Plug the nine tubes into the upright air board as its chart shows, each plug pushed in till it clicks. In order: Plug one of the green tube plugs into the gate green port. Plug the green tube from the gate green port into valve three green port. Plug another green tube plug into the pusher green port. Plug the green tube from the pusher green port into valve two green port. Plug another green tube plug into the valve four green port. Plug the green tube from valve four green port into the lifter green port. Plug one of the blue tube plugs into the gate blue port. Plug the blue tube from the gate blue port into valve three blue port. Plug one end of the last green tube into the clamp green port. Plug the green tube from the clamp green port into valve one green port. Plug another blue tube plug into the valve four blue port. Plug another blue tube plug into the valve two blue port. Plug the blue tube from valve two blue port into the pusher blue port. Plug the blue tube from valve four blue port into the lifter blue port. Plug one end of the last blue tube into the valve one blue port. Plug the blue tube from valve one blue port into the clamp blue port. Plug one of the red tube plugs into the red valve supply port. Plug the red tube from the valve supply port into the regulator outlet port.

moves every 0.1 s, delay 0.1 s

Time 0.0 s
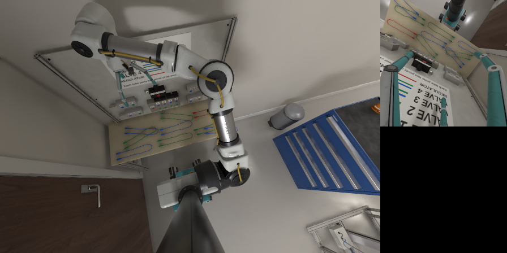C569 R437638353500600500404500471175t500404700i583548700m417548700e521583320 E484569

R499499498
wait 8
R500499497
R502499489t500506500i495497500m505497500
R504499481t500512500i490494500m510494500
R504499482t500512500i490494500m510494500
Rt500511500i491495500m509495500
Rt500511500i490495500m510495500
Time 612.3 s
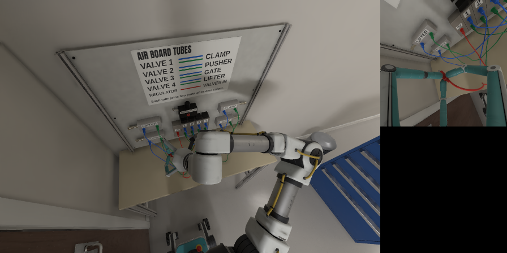C553 R480643321450571550550570449010t500491667i512506667m489505667e600611303 E484553

R538494546503521501500
R535502551503521501500
R532507553503520501500e513510497
R529509553503519501500e510510499
R525510552503517501500e507510501
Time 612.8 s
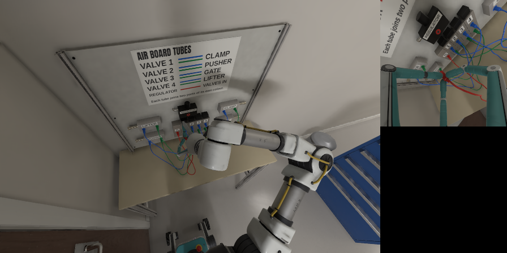C553 R497641342466568565532573440010t500491667i511506667m489505667e606613300 E484553

R517510549503513500500e502509504
R508510546502509500500
R499509542
R493509537
R493506525501501500500
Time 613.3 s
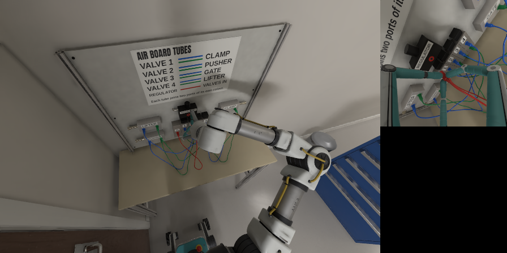C553 R504645362477566571520575437010t500491667i511506667m489505667e606616301 E484553

R495502513
hold
hold
hold
hold
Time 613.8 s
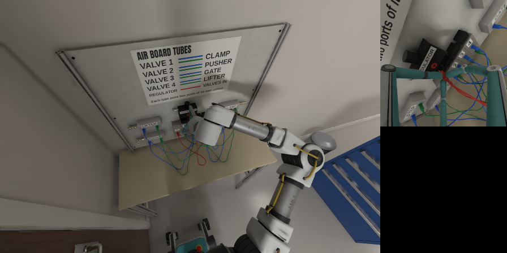C553 R502647369478566572520575437010t500491667i511506667m489505667e604617303 E484553

hold
hold
R499498497
hold
hold
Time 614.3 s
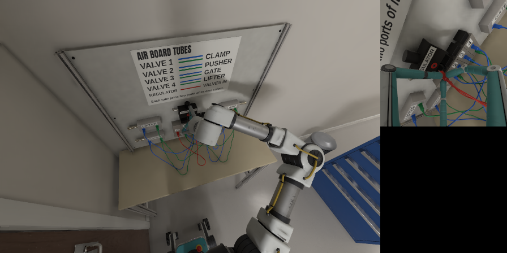C553 R502647369478566572520575437010t500491667i511506667m489505667e604617303 E484553

hold
hold
hold
hold
R498498503i488498494
R497498508
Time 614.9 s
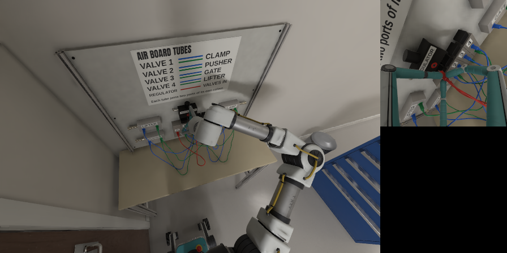C553 R502647369478566572520575437010t500491667i511506667m489505667e604617303 E484553

R496499511
R495499512
R496499510
R496498507
R497498506
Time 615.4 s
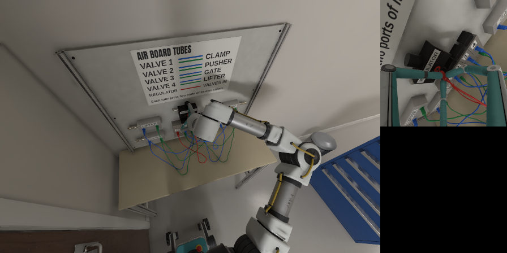C553 R501647374478566572520575437010t500491667i512506667m489505667e602617305 E484553

R497498504501500500500
R498498503506500502500m512498494
R498497502510500503500t500505496i490495495m509495495e511503495
R499497501510500503500
hold
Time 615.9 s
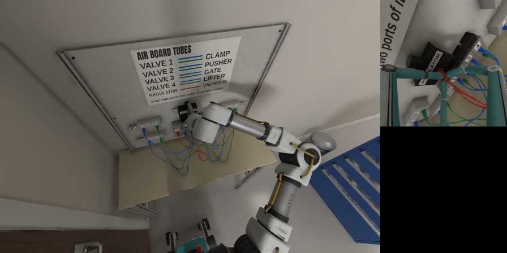C553 R500646376477561576518580442008t500493665i511506666m489506667e602618305 E484553

Rt500501499m510496495
hold
hold
hold
Rt500500501i490497495
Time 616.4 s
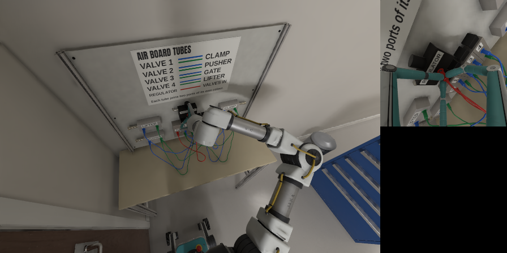C553 R500646376476558578517582445007t500494663i511505666m489505667e603618304 E484553

hold
Rm511497494
hold
R499499501502500501500
R499499501507500502500
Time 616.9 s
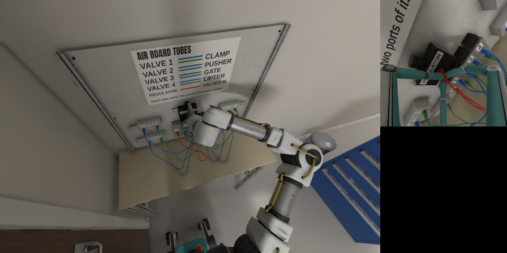C553 R500646376476557578517582445008t500494664i511505666m489505666e603618304 E484553

R499499502512500504500
R499499502515500504500m511497495
R499499503516500505500
R498499503517500505500
R498498502515500505500
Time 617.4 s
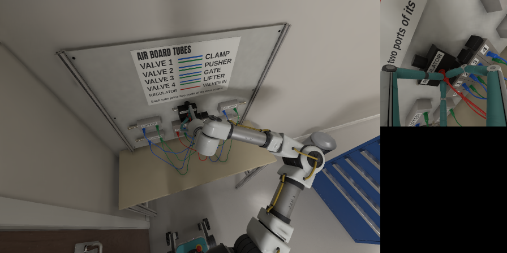C553 R500645377473542587513591460008t500494664i511505666m490505666e606620304 E484553

R498498502510500503500
Ri489497495
hold
R499498502501500500500
Rm511497495
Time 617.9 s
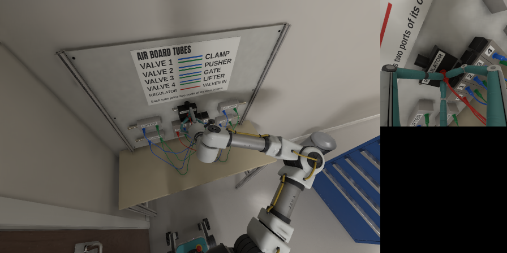C553 R499644378472531591509595470008t500494664i511505666m490505666e608623304 E484553

hold
Ri491498496m509497496
R499498501i496499499m504499499
Rt500499500i500500501m500500501
R499499499i501500500m499500500
R500500497500501500500t500498500i502501500m498501500
R501501494t500497500i502501500
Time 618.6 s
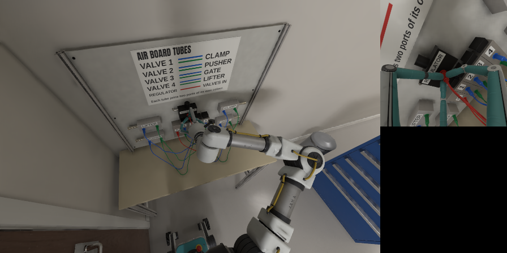C553 R499644378472531591509595470009t500493664i512506666m489505667e608623304 E484553

R501502491t500496500i503502500m497502500
R502502489500501500500t500494501
R502503489t500494502i501501501
R502502492m499501501
Rt500497502i499501501
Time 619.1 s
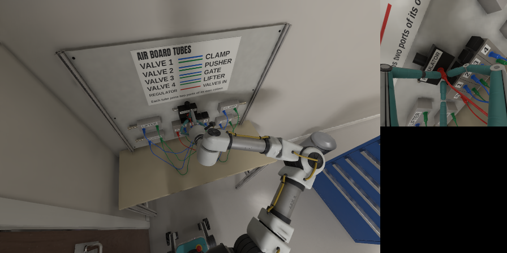C553 R500645375473531591509595470019t500486665i515508667m485507667e609623303 E484553

R500499497
hold
hold
R499499498t500504500i496498500m504498500
R499499498501500500500t500505500i496497500m505498500
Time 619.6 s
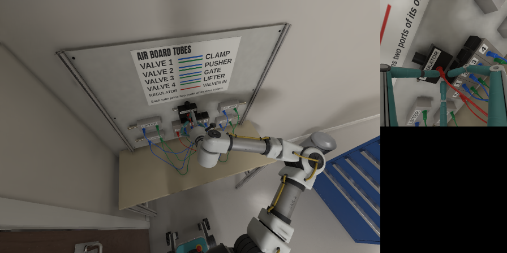C553 R501646374473531591509595470021t500483667i515509667m485508667e609623303 E484553

Rt500505500i496497500
Rt500505500i496497500m504498500
R499499499t500505500i496498500m504498500
R498499500t500505500i496498500m504497500
R498497501t500505500i496498500m504497500e500499499
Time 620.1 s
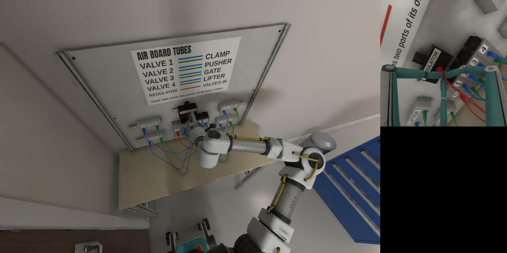C553 R501646374473531591509595471006t500491667i508505668m492505668e609624303 E484553

R497496503t500503499i496498498m503498498e500498499
R497496505t500508495i490493493m510494493
R496497507t500512491i483490488m517490488
R496498508t500514491i482489488m518489488
R496498509
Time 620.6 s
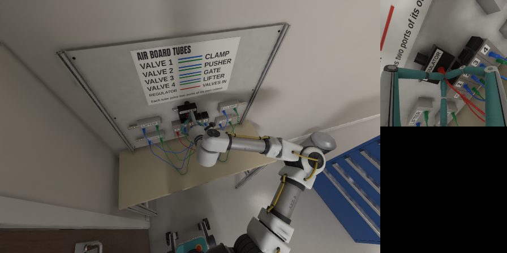C553 R500645375473530591509595471004t500495666i508506667m492505667e608623304 E484553

R497499510
R497499511
hold
R497500507
hold
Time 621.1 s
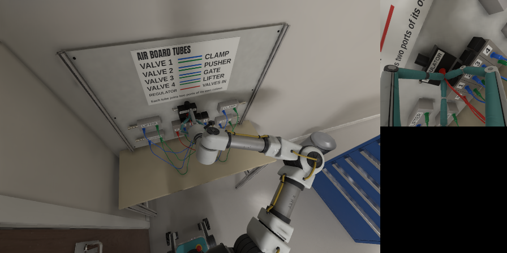C553 R499644377473530591509595471003t500495665i508506666m492505667e607623305 E484553

hold
hold
R498500505t500510496i484489493m517490492
R498500503t500501508i496496510m504497510
R499500501t500475528i519510528m483510527
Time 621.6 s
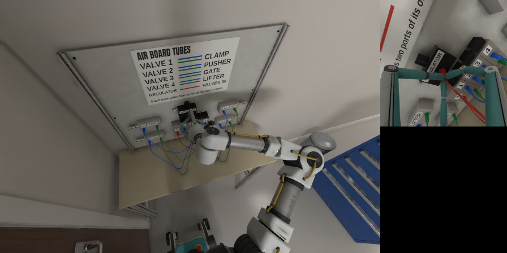C553 R499644377472530591509595471003t500495666i508506667m492505667e607623305 E484553

R499500500t500460532i530516530m474515528
R498502504t500461523i531517524m471516521
R499503499i520511509m481511508
R500500496t500472507i507504502m491505503
R502497490498500499500t500468506i502501501
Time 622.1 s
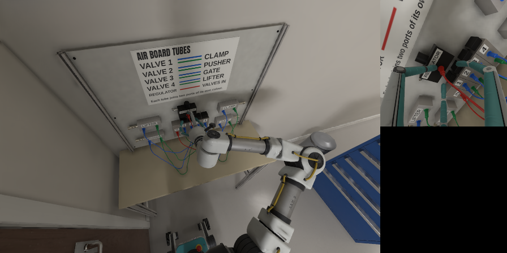C553 R500645374472530591509595471066t500473696i540523699m461523699e608623305 E484553

R505492481495500498500t500468505e508493490
R507486473491500497500t500472502
R509481465486500496500
R511477456482500495500t500506499
R514476450481500494500t500513499
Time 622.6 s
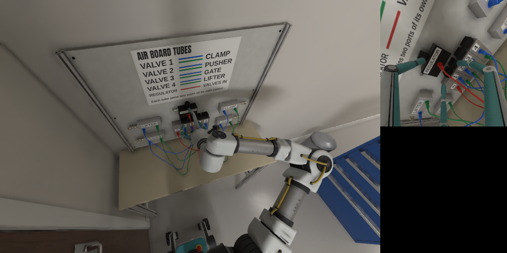C553 R504642363474540588512592462092t500438700i541523700m459524699e611619300 E484553

R516478447482500494500t500513499e507484485
R519484443485500495500e512488483
R523490439489500497500t500503500e517493480
R526496435492500498500e522498478
R527499435495500498500
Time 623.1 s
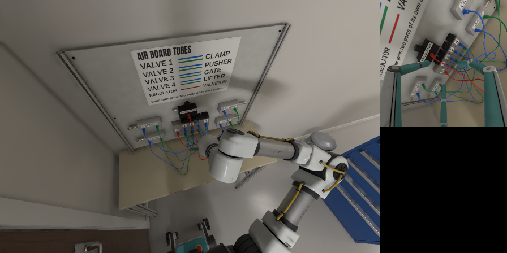C553 R512636341477559577517581443082t500453699i541523700m459524699e614613294 E484553

R528500434496500498500
R526501438496500498500
R519501455
R510500475
hold
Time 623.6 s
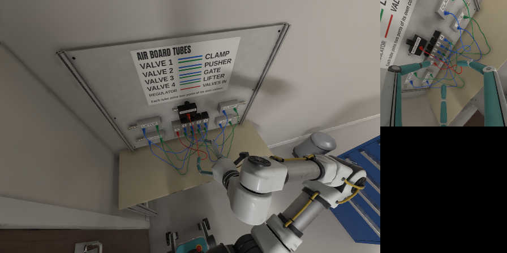C553 R523637318477563574519577440081t500453700i541523700m459524699e621612286 E484553

hold
hold
hold
hold
hold
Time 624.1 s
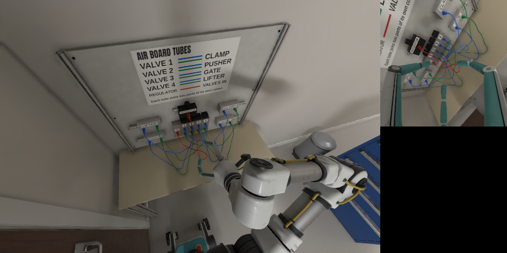C553 R523637316478564574519577439081t500453700i541523700m459524699e621612285 E484553

hold
hold
hold
hold
hold
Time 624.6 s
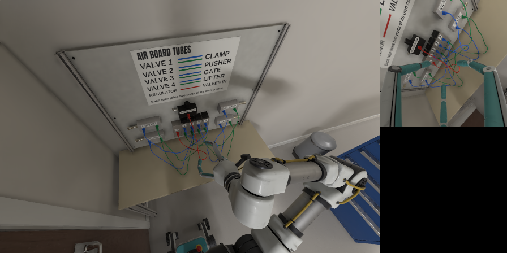C553 R523637316478564574519577439081t500453700i541523700m459524699e621612285 E484553

done
